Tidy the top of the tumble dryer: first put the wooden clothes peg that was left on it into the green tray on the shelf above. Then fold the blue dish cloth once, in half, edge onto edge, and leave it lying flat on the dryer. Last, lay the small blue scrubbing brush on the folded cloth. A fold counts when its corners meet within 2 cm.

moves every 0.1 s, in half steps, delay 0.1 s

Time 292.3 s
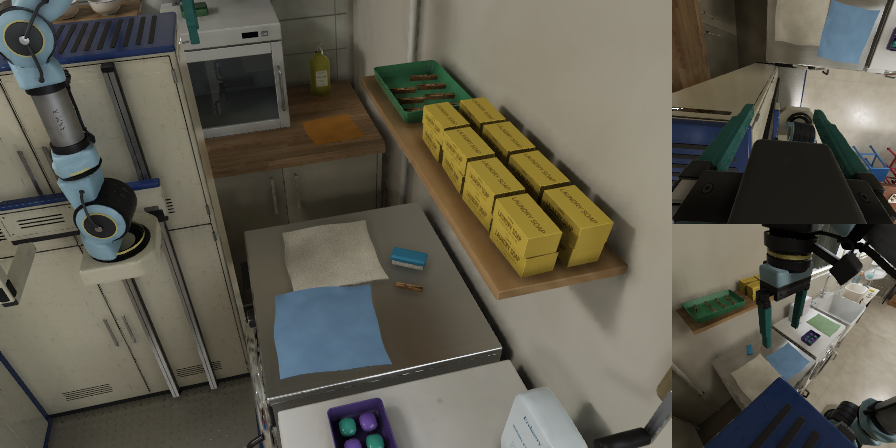C540 R420594521500600499521499402080e353576484

hold
R507510496
R520528492500502497497
R536550489500506494500
R549568485500506492495
R557580483499506490500
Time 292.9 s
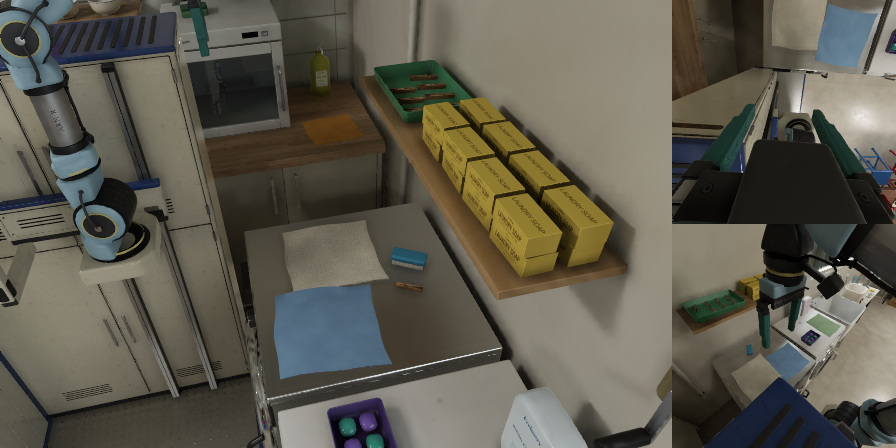C540 R426602520503600499519499402074e352576484

R562586482499508490500
R562588482501508489500
R563586480501508489495
R563586480501508489500
R565588482501508489500
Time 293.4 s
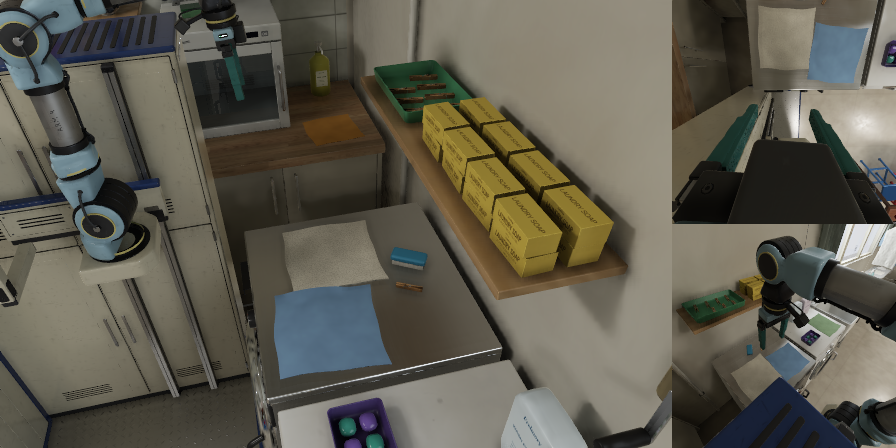C540 R443626514512599498512497401069e352576484

R562586482501508489500
R563588480499508490495
R563588480501508489500
R563588480501508489500
R562586482501508489500
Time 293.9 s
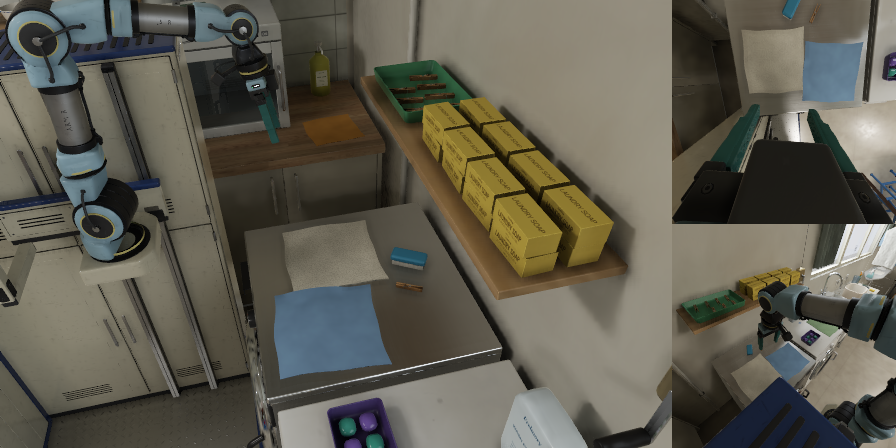C540 R460650509521598497504496400064e362576484

R565586482501508489495
R565586482501508489500
R563588480499508490500
R562588482499508490500
R562586482501508489495
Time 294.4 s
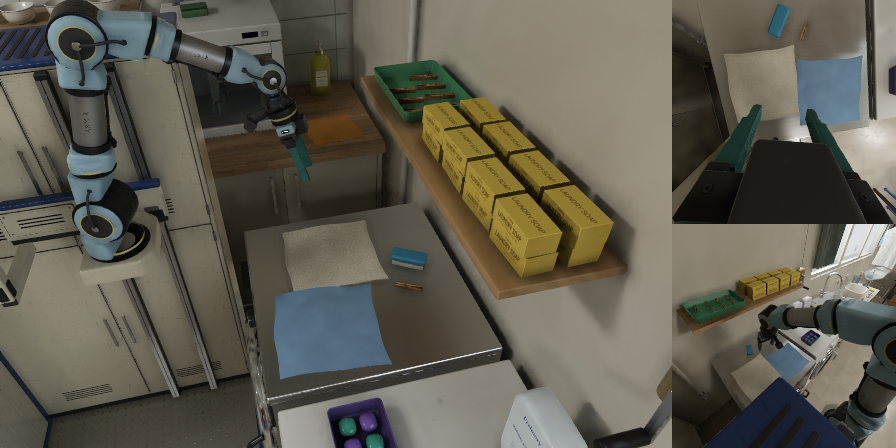C540 R477675503529596495496496400059e379578483

R562586482501508489500
R563588480501508489500
R565588482501508489500
R566586481501508489496
R567584482499508490500
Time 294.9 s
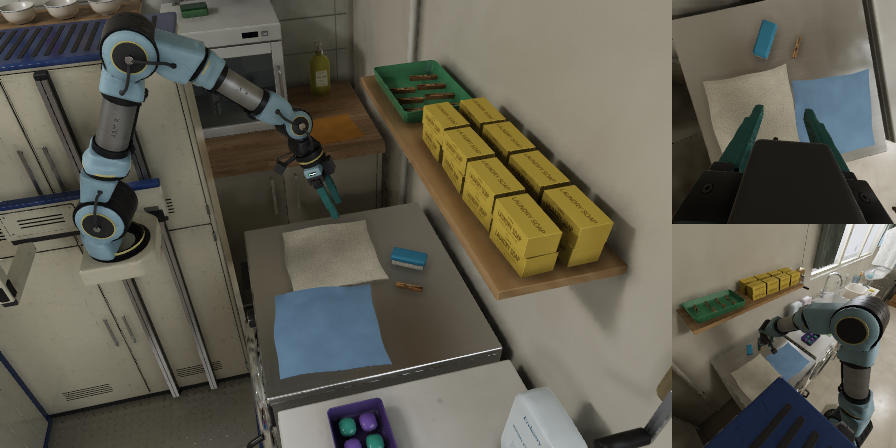C540 R496701497538592492488497401050e405586485

R568582479499508490497
R569582478499508487500
R570582479499508487500
R572580481501508489500
R573578477499508490495
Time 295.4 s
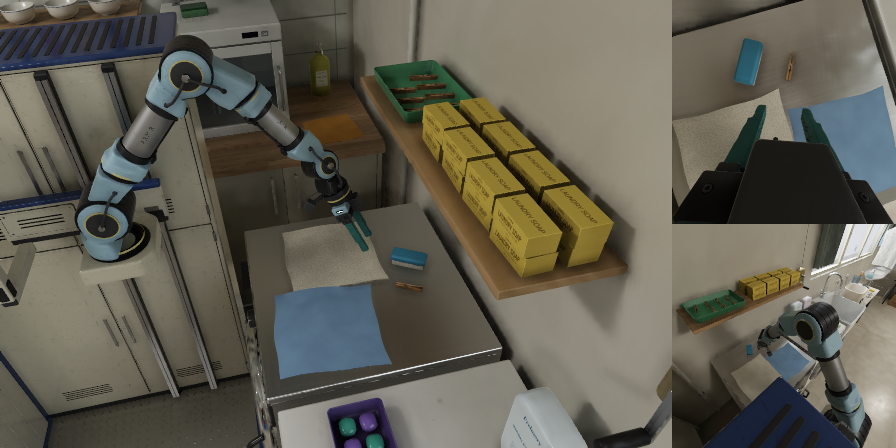C540 R515724491545589489480498402047e426602493

R573576477498508489500
R575574478499508487500
R570568479501506489500
R562560482500506492500
R549546485499504493500
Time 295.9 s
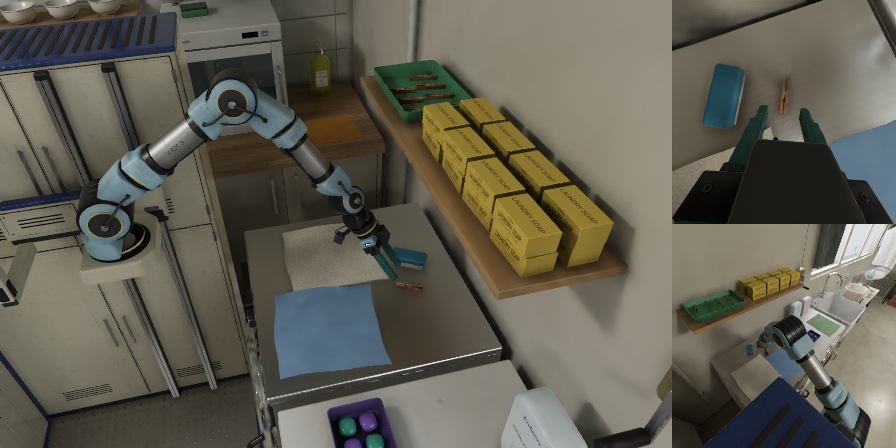C540 R532742486551585486474499403042e440619500

R537534488499504493497
R523520493
R510508499
hold
hold
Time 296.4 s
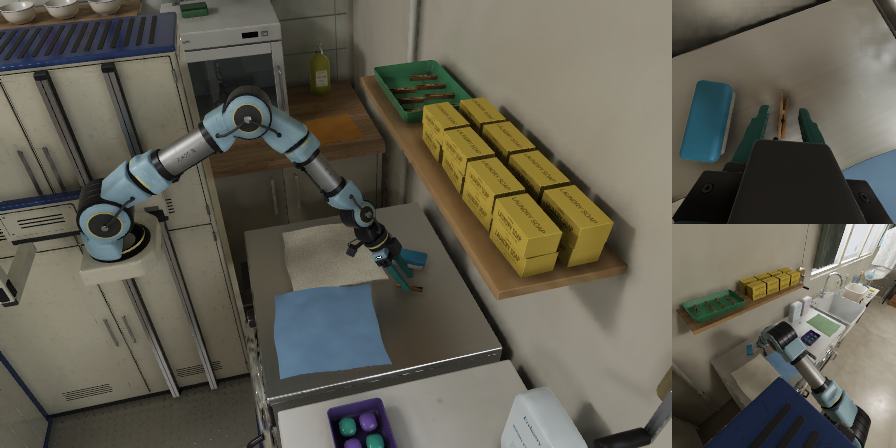C540 R539749484553583484472500404039e446629502

R499498499
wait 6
R497496500
hold
hold
R500498500500500500497
R500502500
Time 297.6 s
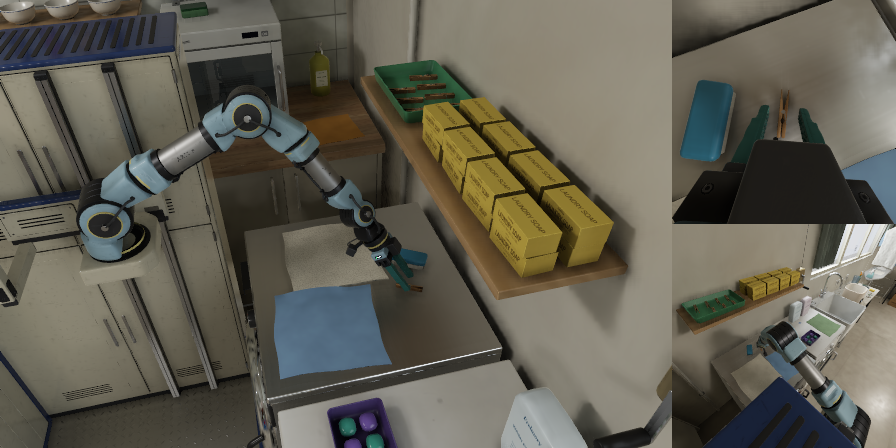C540 R539748484554583484472500404039e446629502

R499506499
R499506501
R499506501
R499508501
R497510500
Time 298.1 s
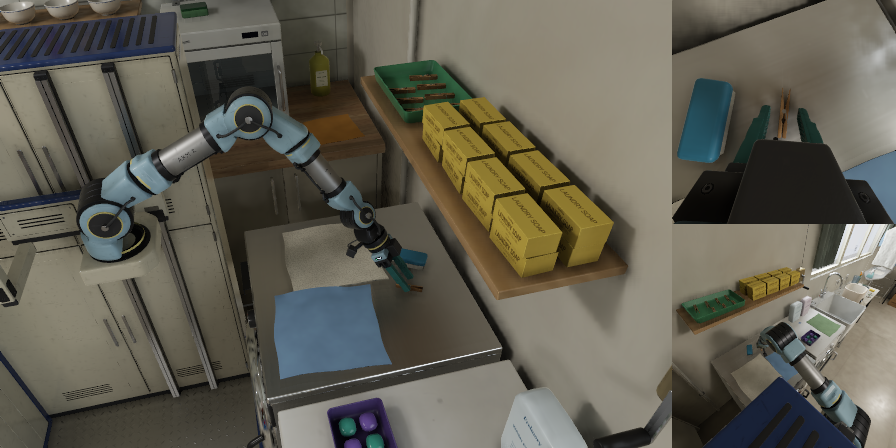C540 R539750484553583484472500404036e446630503

R500510500
R499510499
R499508499
R499508499
R499498499
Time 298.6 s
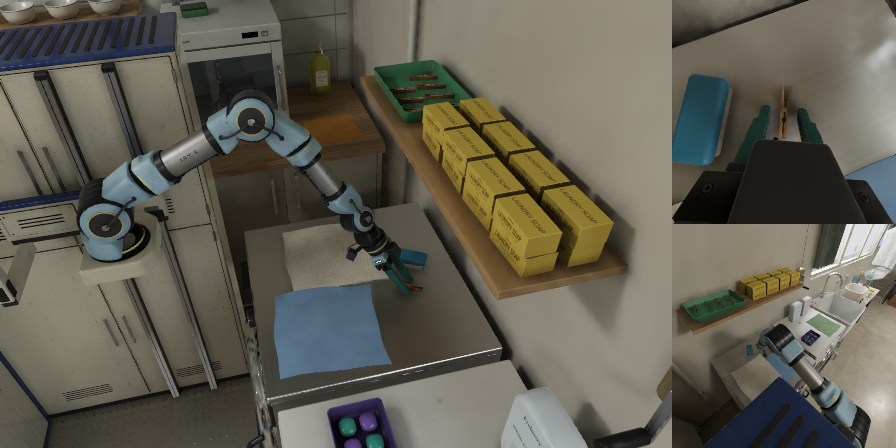C540 R539753484554583484472500404036e447632504

hold
hold
hold
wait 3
R500496500500500500464
hold
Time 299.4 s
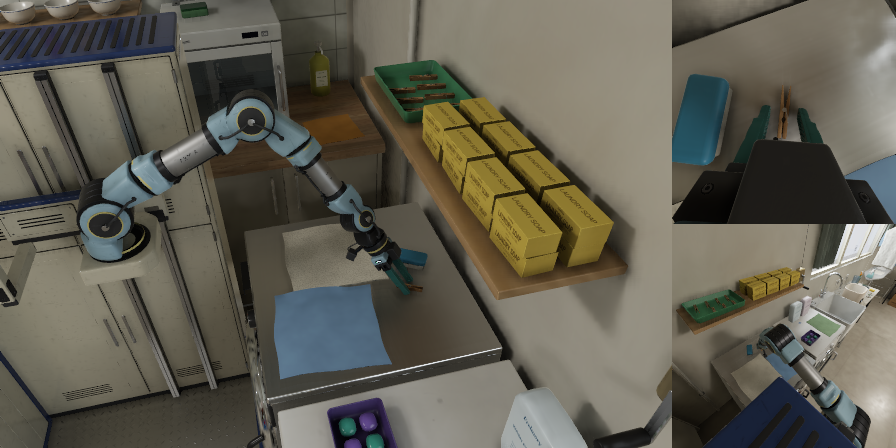C540 R539753484553583484472500404036e447632504

hold
R497498500
hold
hold
hold
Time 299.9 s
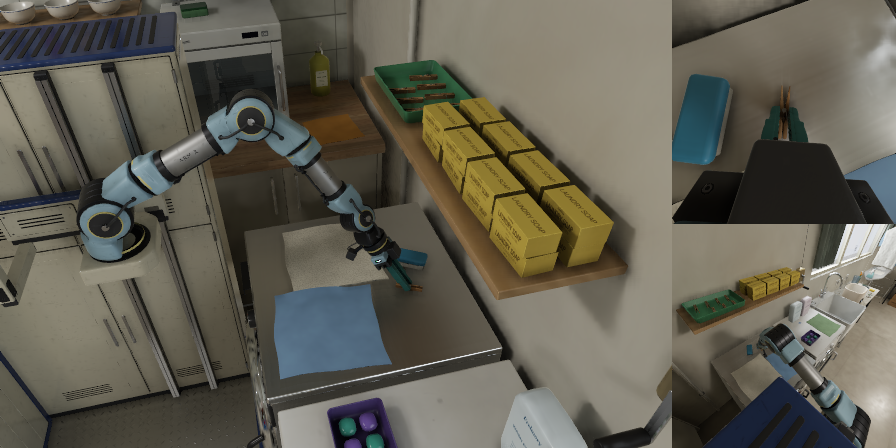C540 R539752484553583484472500404011e447632504

hold
R493478498
R484456501
R470436506500498500500
R455428513500496500500
R444420521500494500500
R436422525500494500500
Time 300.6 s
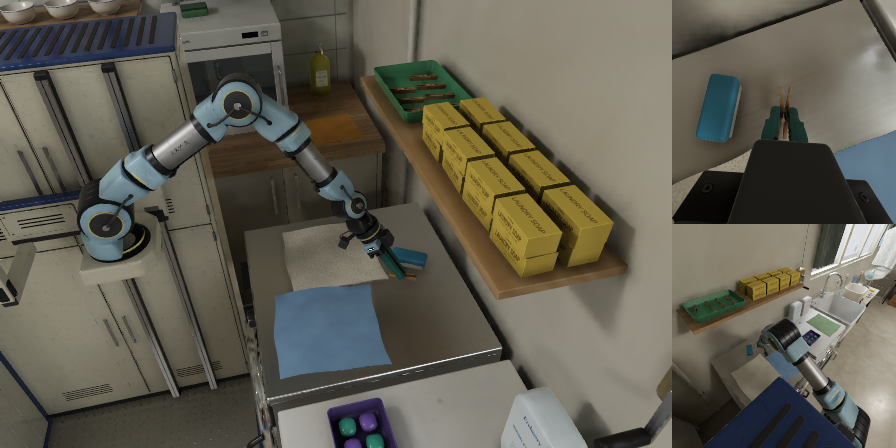C540 R531738486554583485474500403011e437616505

R435422527500494500500
R436422528500494500500
R439418528500494500500
R443416530499494501500
R452414533499492501500e428438463
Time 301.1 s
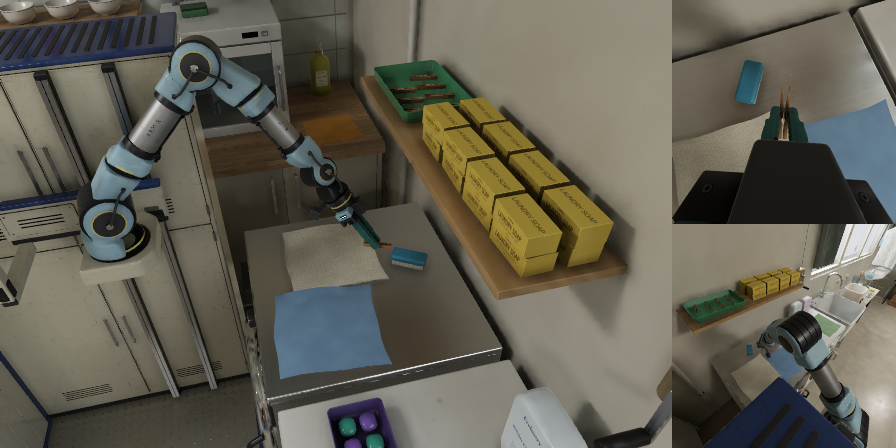C540 R516719493556582489479500402011e421600506

R459412535500492500500e432444443
R464408535500494500500e437450436
R470406538501494501500
R478404539501494501500
R484406539500494500500
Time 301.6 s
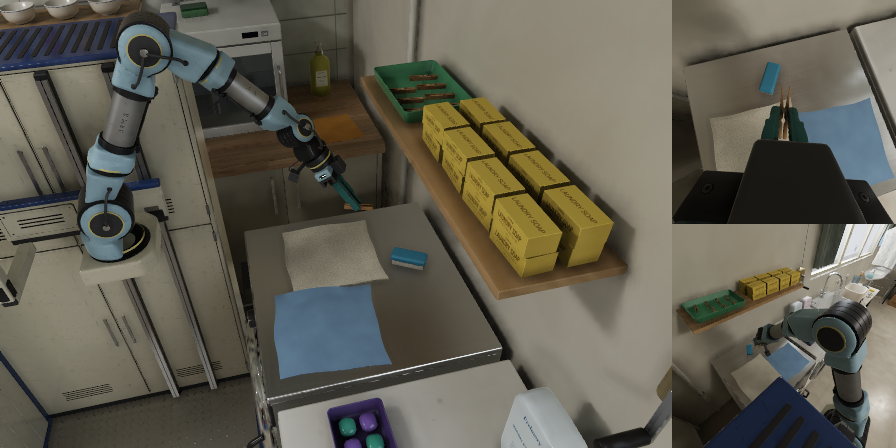C540 R504692504556582492486500401011e399584492

R487404542500492500500
R488404540500492500500
R489404542500494500500
R491406541501494499500
R491404541501492499500
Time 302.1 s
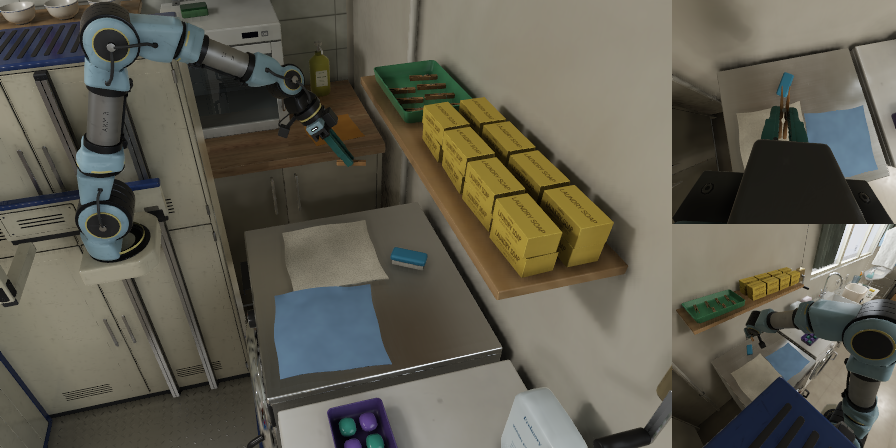C540 R502669514557582495492499400011e389580489

R490404539500492500500
R489404542500494500500
R492406542500494500500
R496406544500492500500
R506408546500492500500
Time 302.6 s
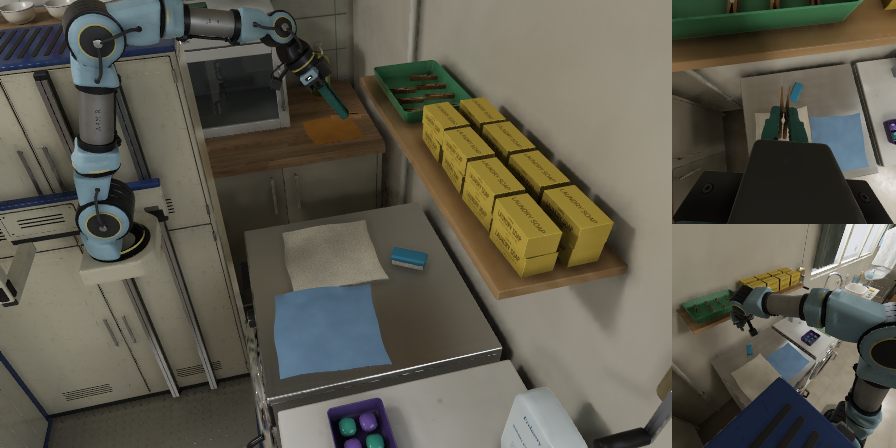C540 R499643526557582499498500400011e383579488

R524420554501494499500
R544434557501494499500
R567456556
R581476554e602548538
R587496548e606558539
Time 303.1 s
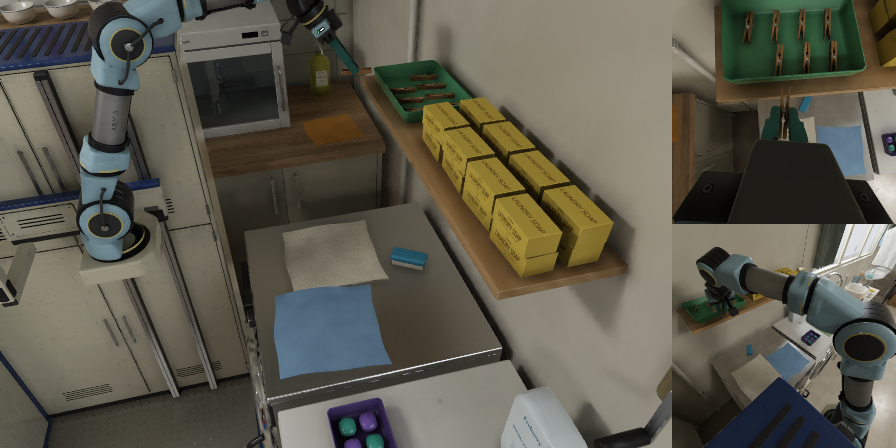C540 R508623540557582503504500400011e396583494

R589506538e598566546
R580512535e587568551
R571512530e575570550
R554508524
R537508517
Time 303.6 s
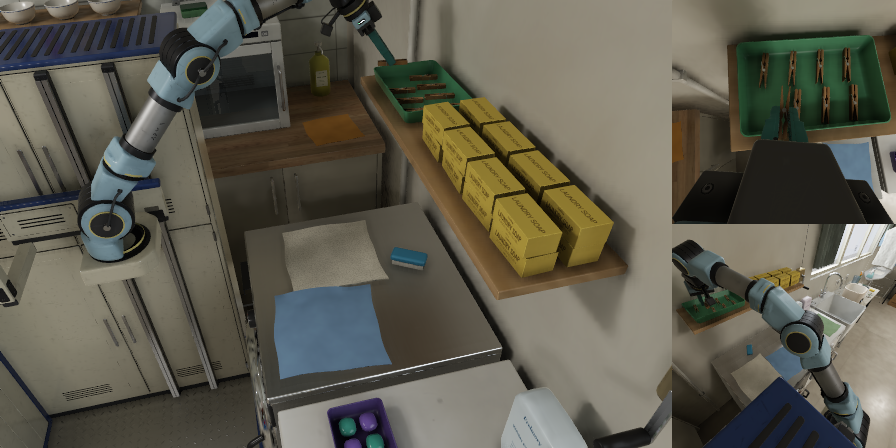C540 R531623551557582503504500400011e422602507

R519502507
hold
hold
R499498499
R499502499
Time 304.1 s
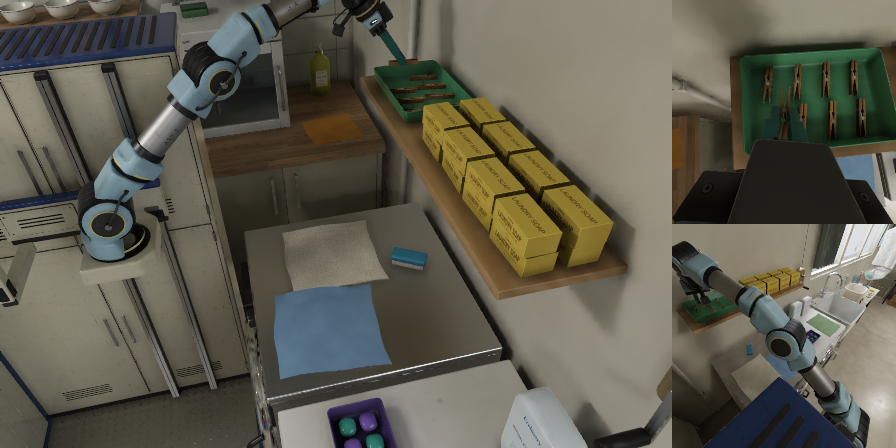C540 R536624553557582503504500400011e428609512

R497514500499498501500
R497528500500498503500
R499538501
R499540501
R497534500
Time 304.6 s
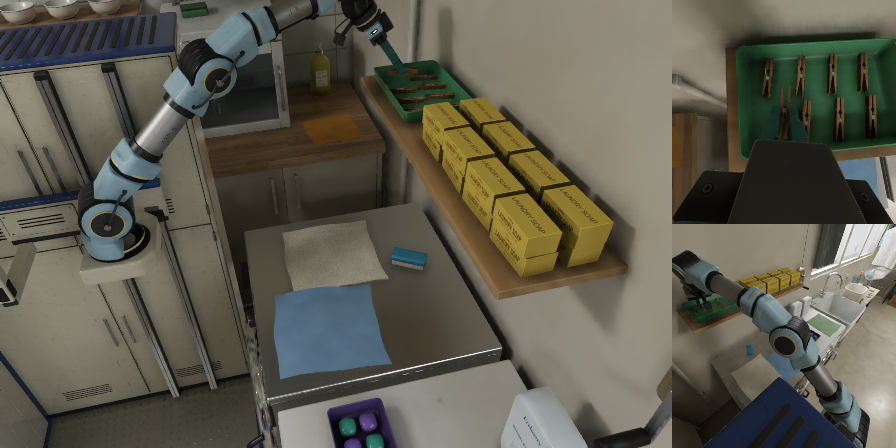C540 R536633554556583503505500400011e426606509

R496526498
R497512497
R499502499
hold
hold
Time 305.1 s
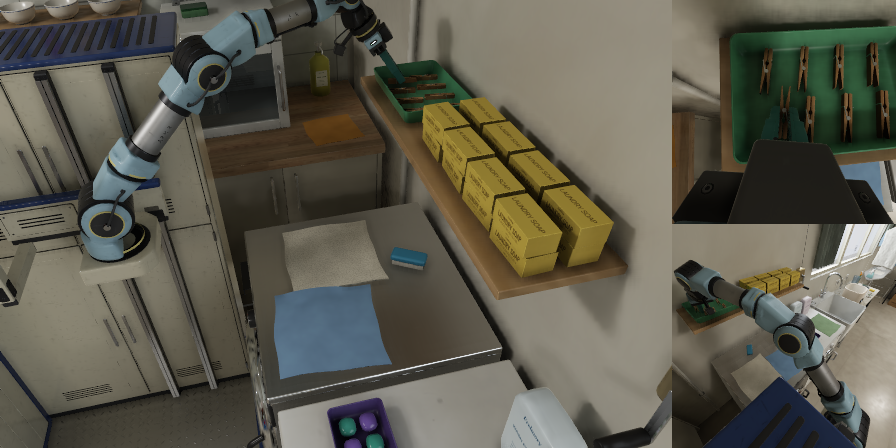C540 R536636554556583503505500400011e425604507

R499502499
R499506499
R499506499
R499506499
R500508500
R500510500
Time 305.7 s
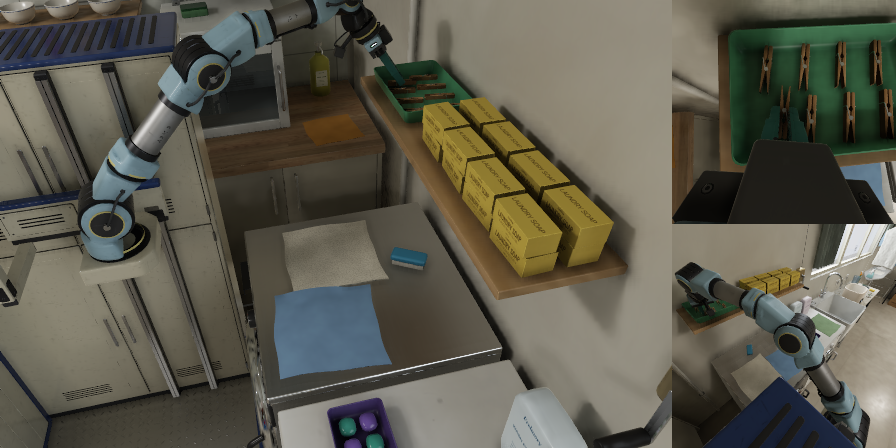C540 R536639553556583503505500400011e425604507

R497510500
R499498499
hold
hold
hold
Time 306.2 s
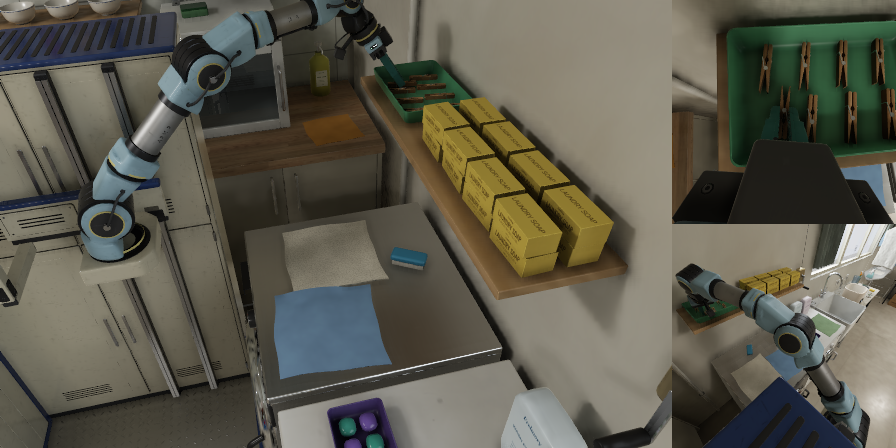C540 R536639554556583503505500400011e425604507

hold
hold
R497498500
R497498500499500501514
hold
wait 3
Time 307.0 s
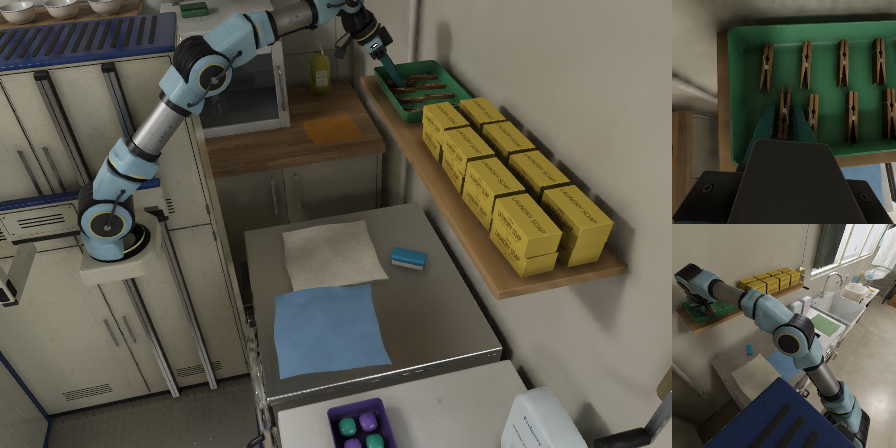C540 R536639554556583502505499400025e425605507

hold
R493476495
R483454494
R467438487501498501500
R450438478500498503503
R430448461500500506500
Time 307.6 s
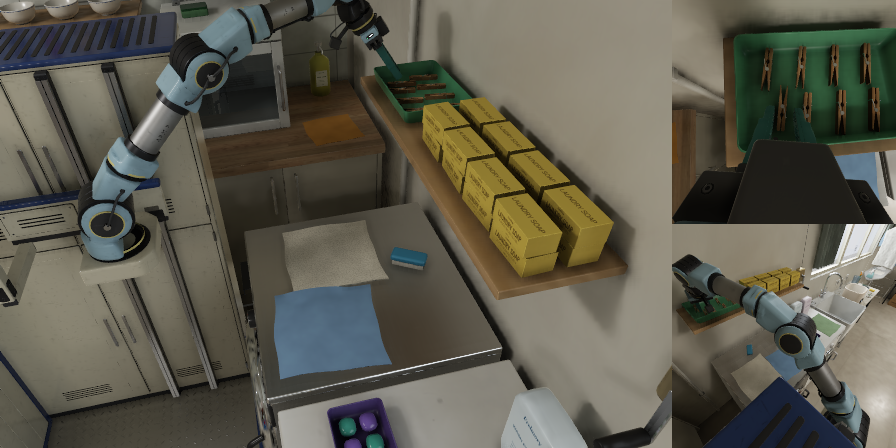C540 R532631553555583503506500400025e423602507

R414468453500500508503
R408484446499498511500e425440441
R411496443499498511500
R424514431498498513500
R440530425499498514503
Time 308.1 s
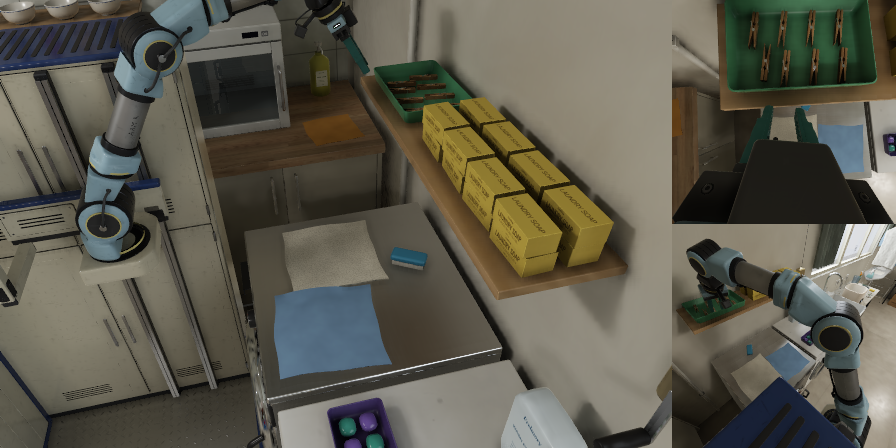C540 R508624539549587503507500400028e399584491

R466550420499498514500
R488562422498498513500
R505570422498498513500
R512572424499498511503
R515574427499500511500
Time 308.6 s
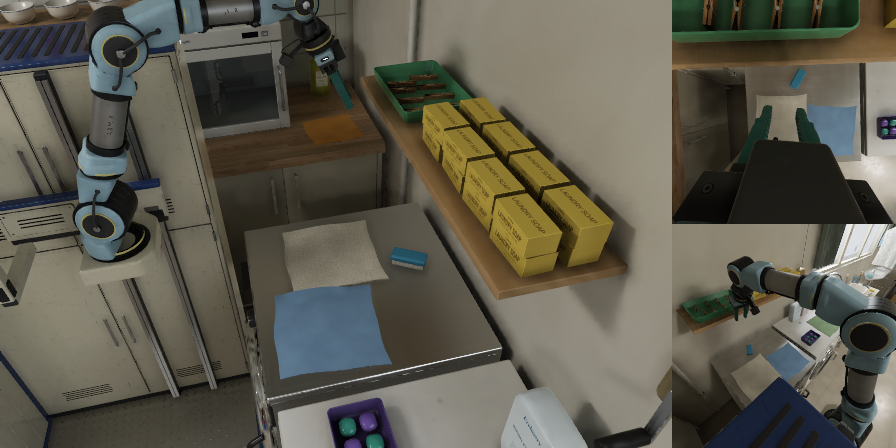C540 R502638520539592503509500400031e394582485

R515574427498500510500
R516574429500498508500
R515572427500498508503
R515572427498500510500
R515572427498500510500
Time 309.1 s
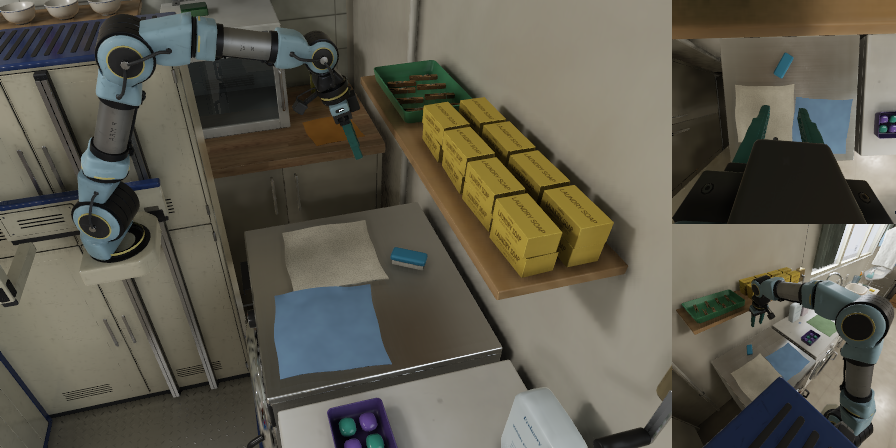C540 R506661498529596503510500400037e403585478

R515574427500498508500
R513574428500498508503
R513572428498498510500
R516572429498498510500
R515572427500500508500
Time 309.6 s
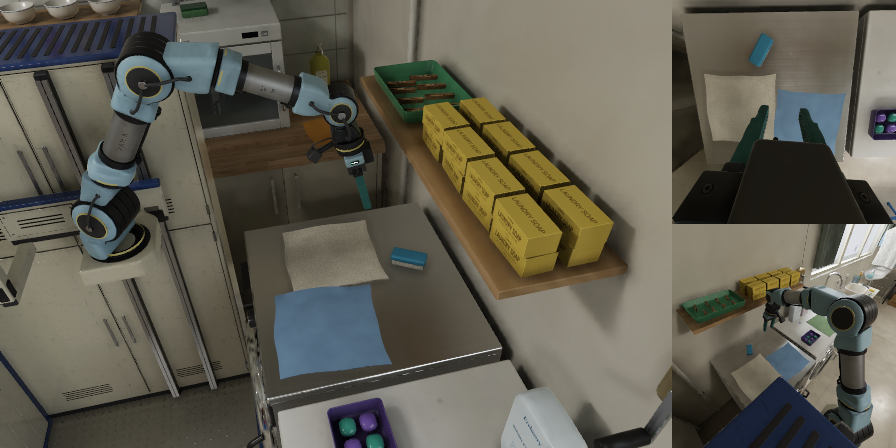C540 R510681478520598503512500401040e414593470

R515572427500500508503
R513572428498498510500
R515574430498498510500
R515572427500500508500
R515572427500498508500
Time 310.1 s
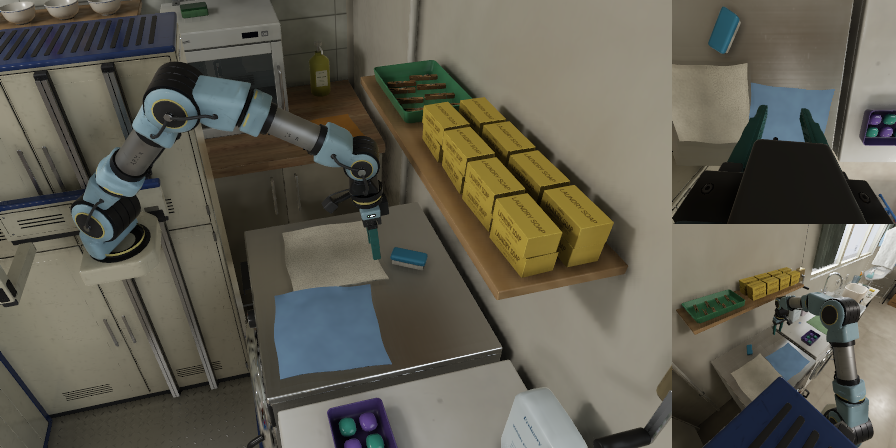C540 R514700460511599502513501401043e424602462

R513574428498498510500
R513574431498498510504
R515576433500500508500
R517580439498500507500
R517586450498500504500
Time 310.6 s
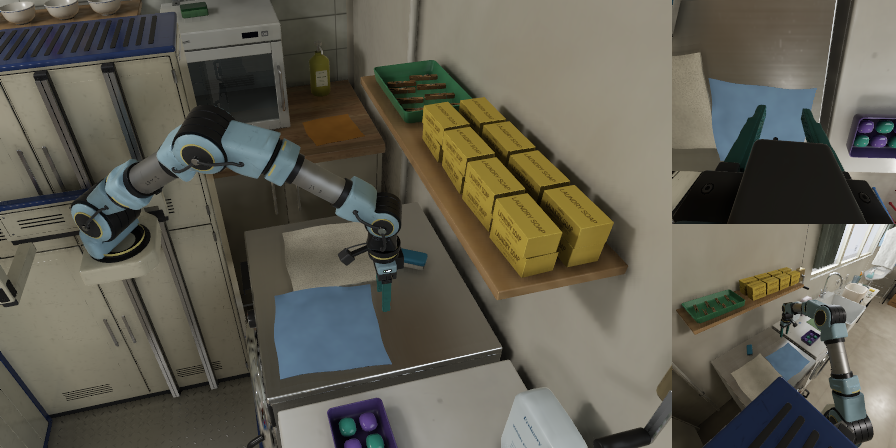C540 R518720441502600502514502401047e437618451

R518586460
R517578468
R514568479
R511552485
R506538489
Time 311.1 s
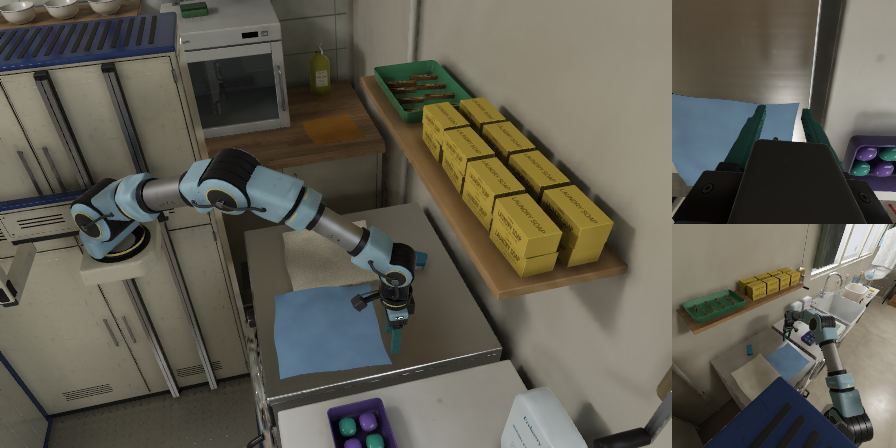C540 R522743430500600502514502401047e445637446

R503520494
hold
R500498500
hold
R497500500500498500500
R483508496500486500500
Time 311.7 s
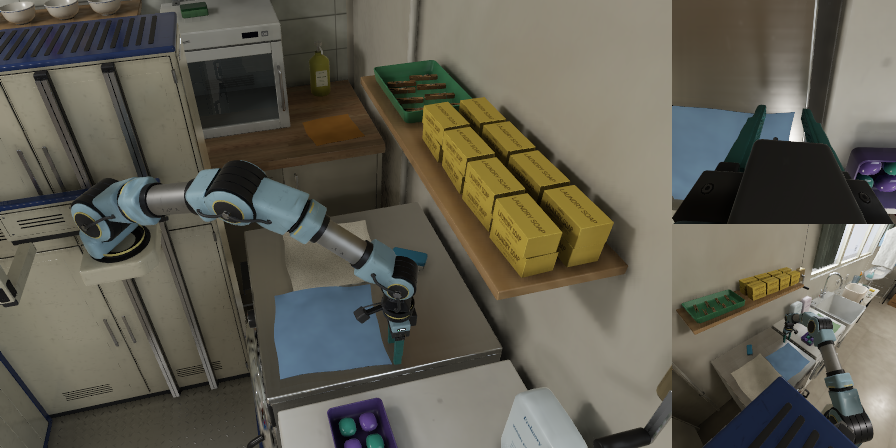C540 R523748429500600502514502401047e447641445

R469516493500478500500
R476518495500484500500
R490518498
R497514503
R499508501
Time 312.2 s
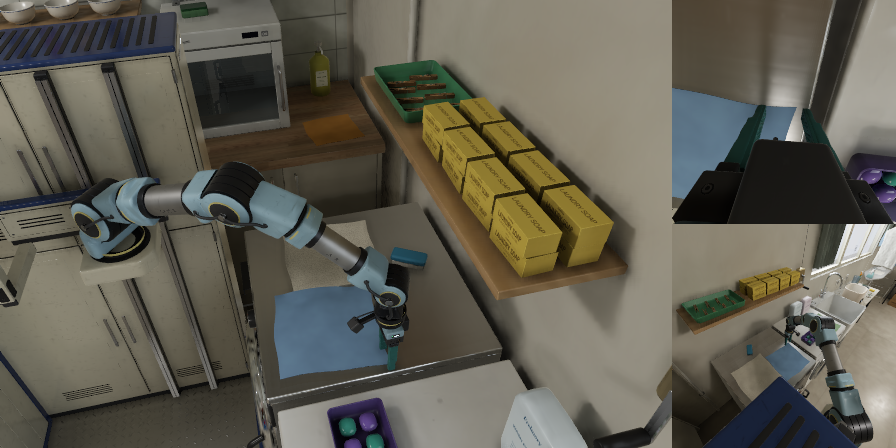C540 R519753428499600502525502403047e446641442

R499504501
R499504499
R499506499
R499506501500500500492
R498504504
R497504508500500500487
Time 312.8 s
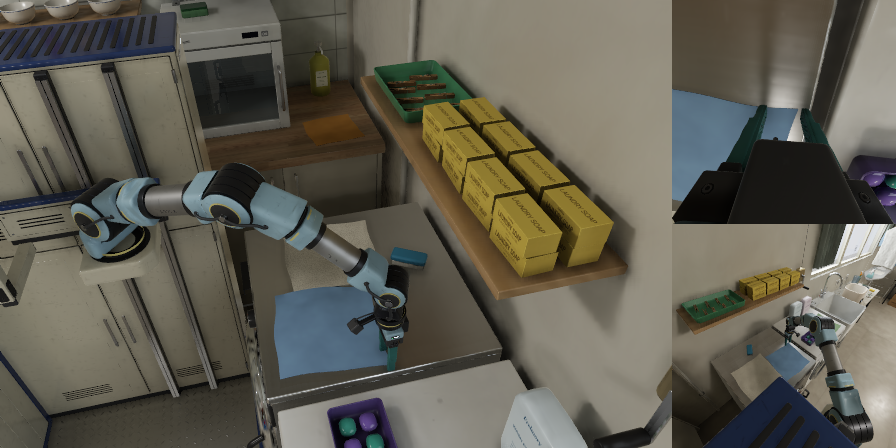C540 R519754428500600502525502403041e446642442

R495504510
R494504508500500500490
R495504510
R495504510500500500490
R495504510500500500490
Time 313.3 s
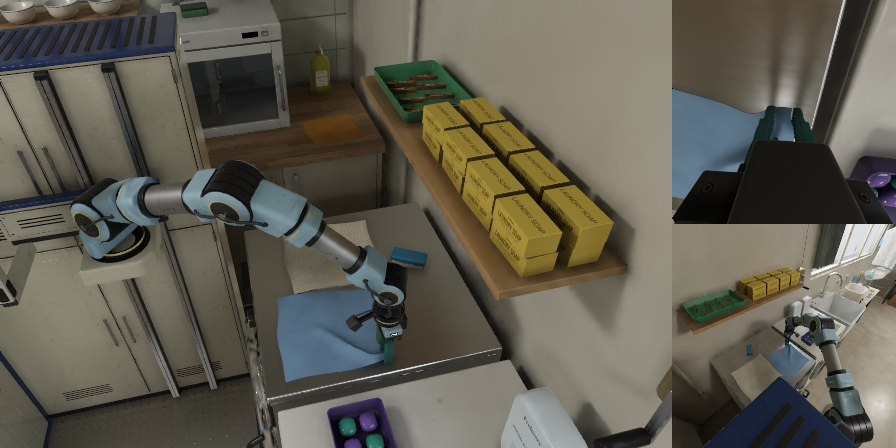C540 R519754430500600502525502403018e446640443

R495504510500500500493
R495504510
R495504510499500501495
R495504510
R495504510500500500500
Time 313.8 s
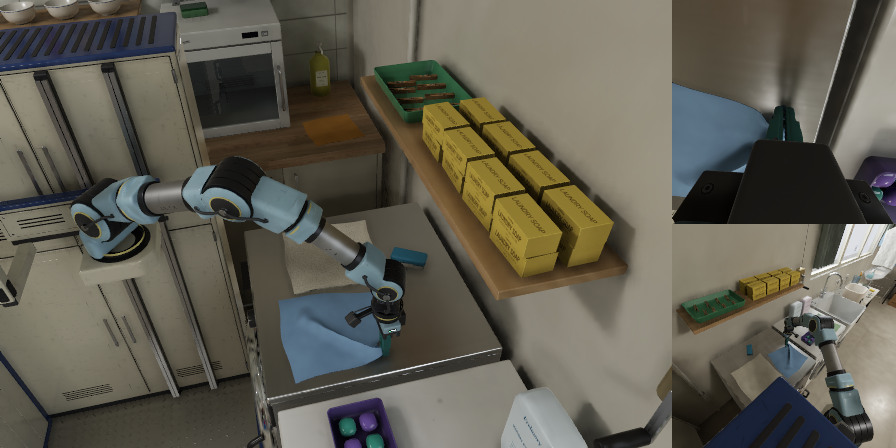C540 R518754433499600502525502403002e446639445

hold
hold
hold
R494482505500502500500
R490462509500506500500
R487446512499508499500
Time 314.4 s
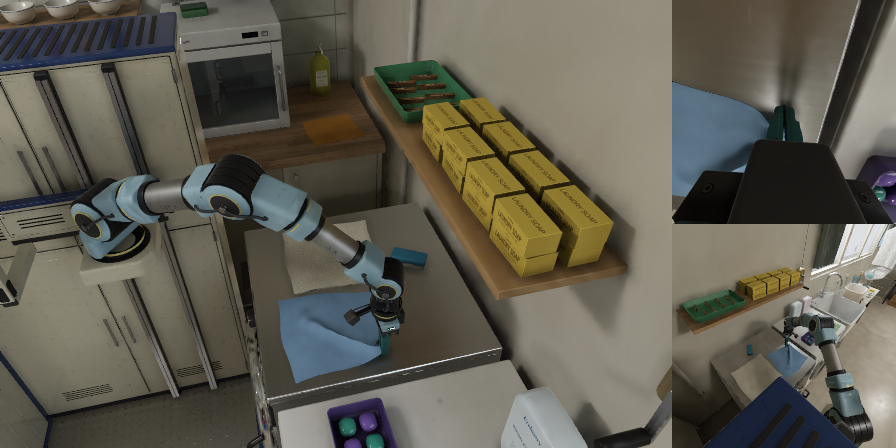C540 R517753434499600502524502403002e446637445

R484444515499508501500
R485448513499508501500
R487458512497506500500
R490476507
hold
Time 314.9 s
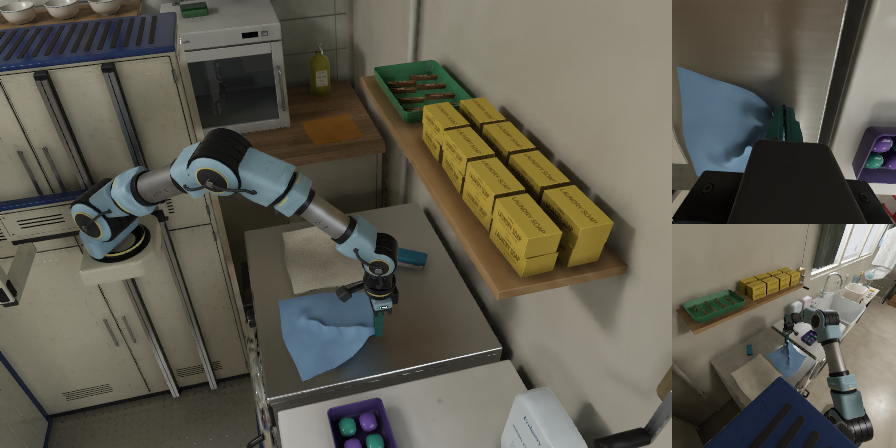C540 R514739437500600500517500402002e441626449

R500498500
hold
hold
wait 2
R488478508500502500500
R477456516497504500500
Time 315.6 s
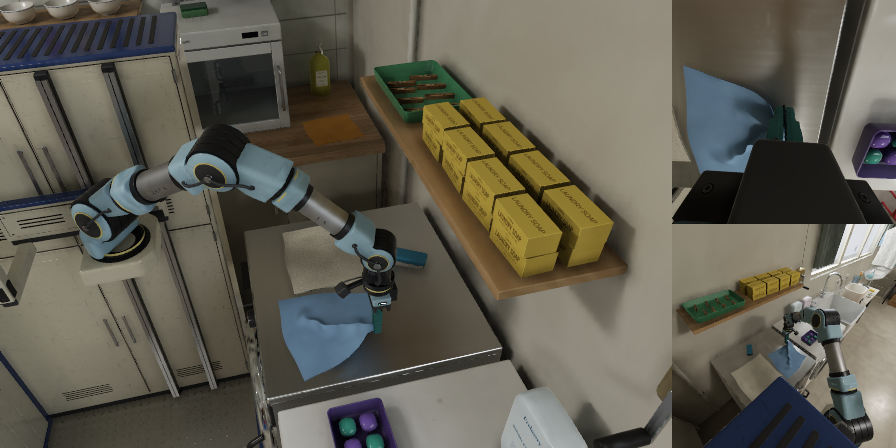C540 R513739438500600500517500402002e441625450

R471438521497506500500
R466434525497506500500
R473444530492508500500
R487468536487508501500
R507504540480506499500
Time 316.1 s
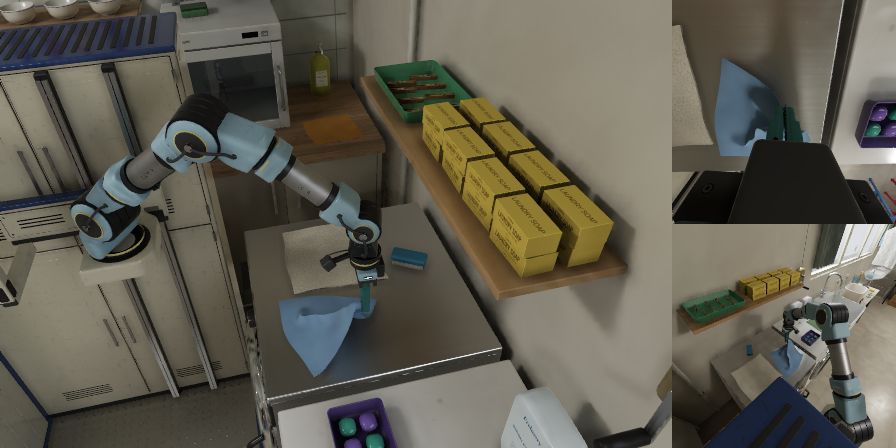C540 R506724444501600496512496401002e433611457

R522534542473506497500
R525548545468504497500
R522550545466502496500
R515546543466500496500
R509540540469500496500
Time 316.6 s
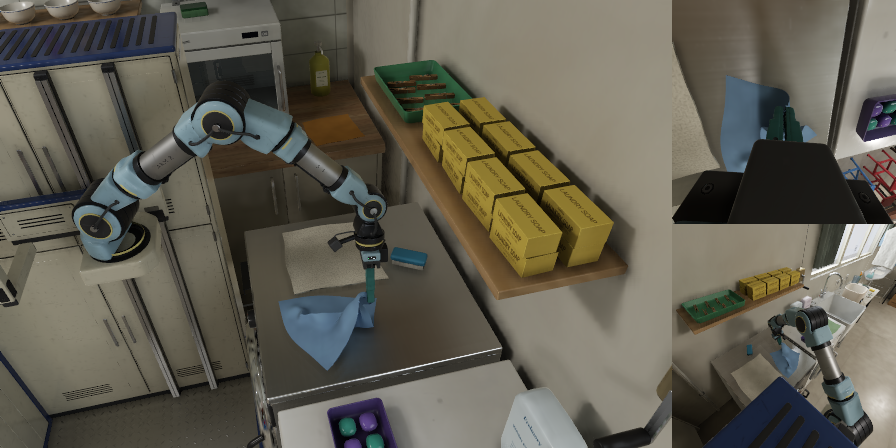C540 R511732455502596472507472404002e440616478

R506530530475500496500
R502520520482500498500
R501510510
R501502504497500500500
hold
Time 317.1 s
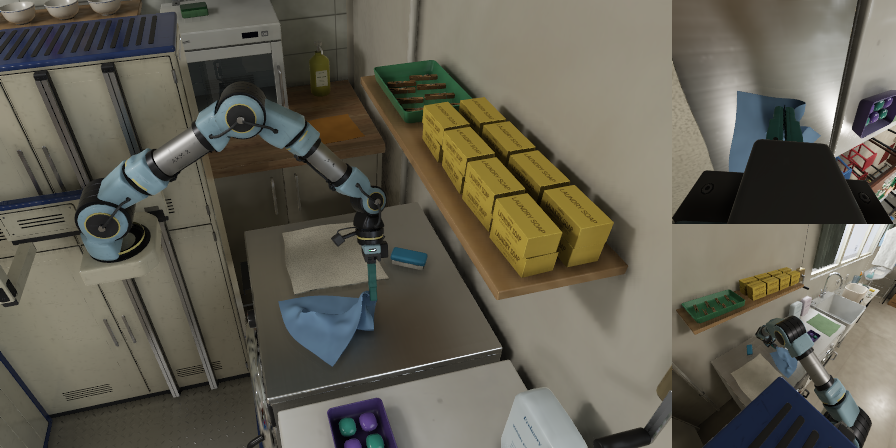C540 R513740462503589454506454412002e445624495

hold
R496512501490502498500
R493528504482504498500
R492538510477504499500
R493536507477504499500
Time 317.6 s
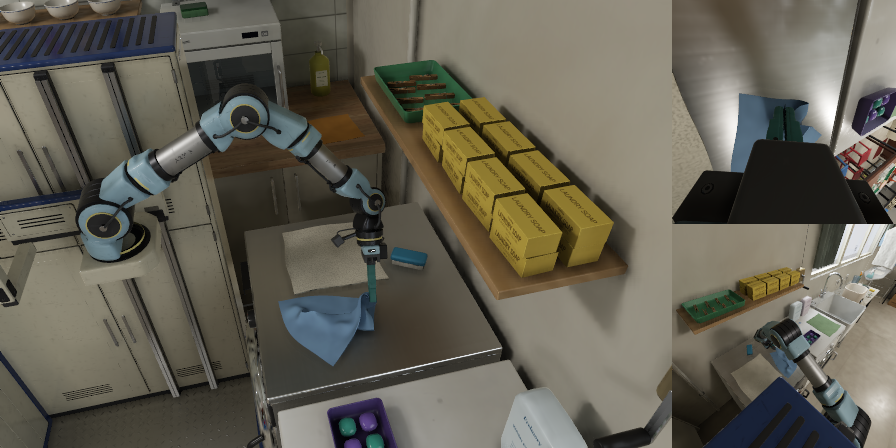C540 R513743463503585448505448415002e446628500

R491530505482504498500e510542537
R494522505487504498512e508530520
R497512503492502500500e505518509
Re501508504
hold
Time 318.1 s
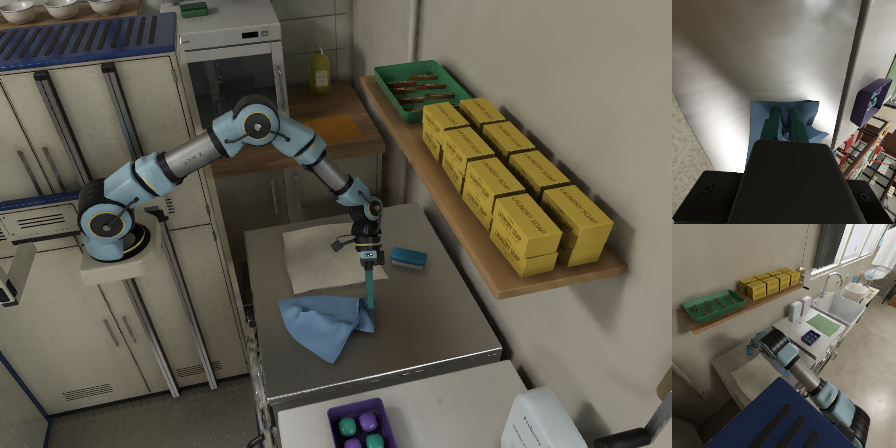C540 R512750465502577436502436423014e448638509

R499498501
R497486511e496486493
R496468522e494474487
R493456522
R489454512504498502504
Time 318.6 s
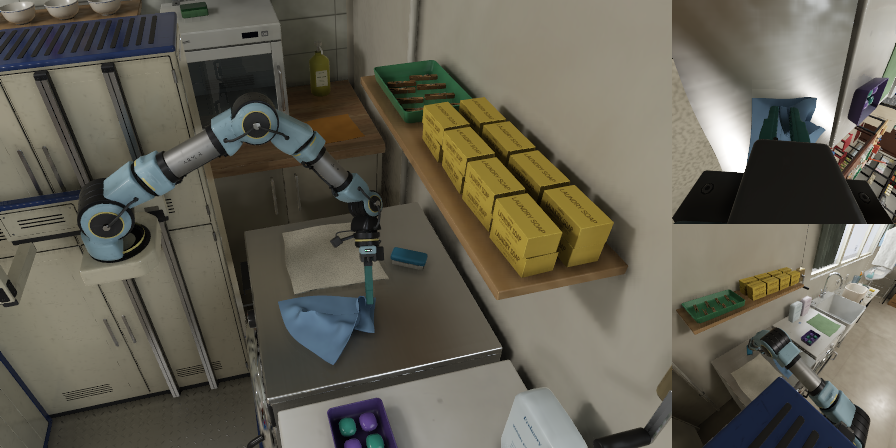C540 R512747467502576435502435424014e448635508

R489460499510488505500
R487470485517478509506
R483478472519472512500
R481480458519472512504
R480482454521472511500
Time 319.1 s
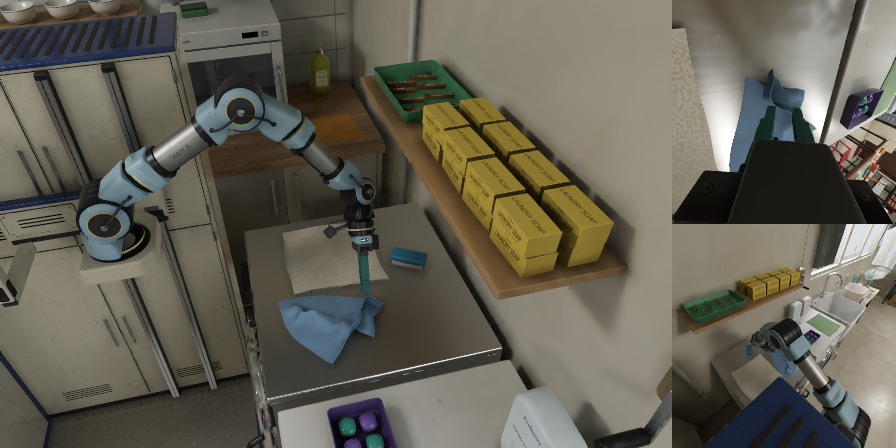C540 R508738466506583444517444419022e442622500

R478484452521474511504
R477486451521474511500
R477488454521472511504
R474492453521472511500
R474498453521474511503
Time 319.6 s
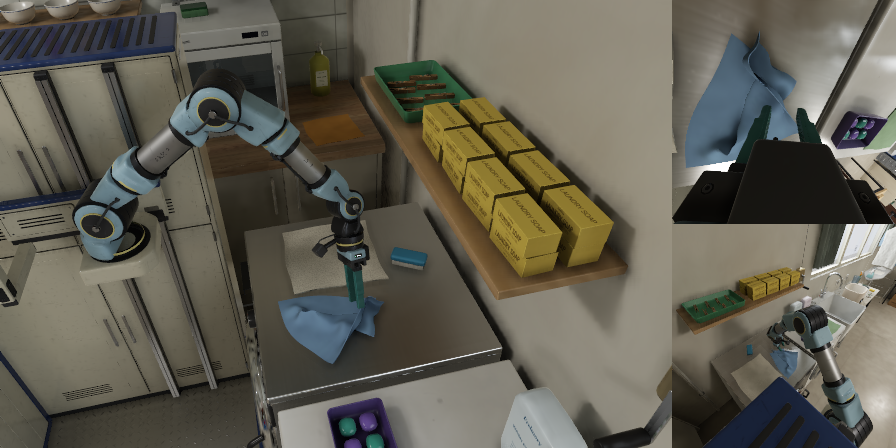C540 R501735452509593465546465418034e434609473

R472504455521474511500
R471510456521472511504
R471514456519472509500
R470518457519472509504
R468520459521472511500
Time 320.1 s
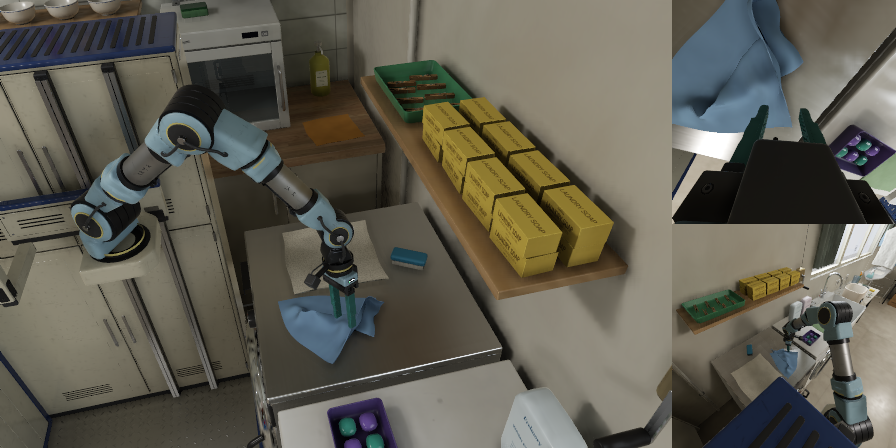C540 R494737441506598483567483427041e429609454

R468520459519474512500
R471518465517476509500
R477514472514482506500
R487508485508490503500
R496502496503496503503
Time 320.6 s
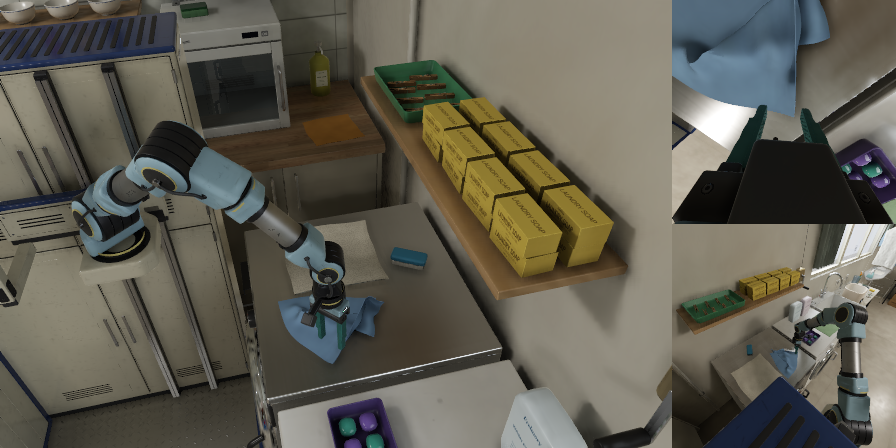C540 R486742431499600501583501444045e424615432

hold
hold
hold
R499498501
hold
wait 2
